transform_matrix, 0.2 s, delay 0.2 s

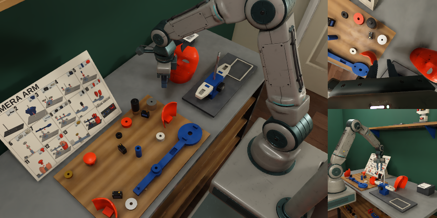R 523 24 174, -1 0 -100, 59 -81 0, 26. Base. Camera 50 613 946, 39 -49 -78, -78 -63 0
matrix: 0.807 0.590 -0.009 0.523 0.590 -0.808 -0.002 0.024 -0.009 -0.004 -1.000 0.174; gripper: 0.026
base: 0.000 0.000 0.000

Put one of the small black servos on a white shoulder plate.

matrix: 0.934 0.358 -0.006 0.552 0.358 -0.934 0.002 0.099 -0.005 -0.004 -1.000 0.119
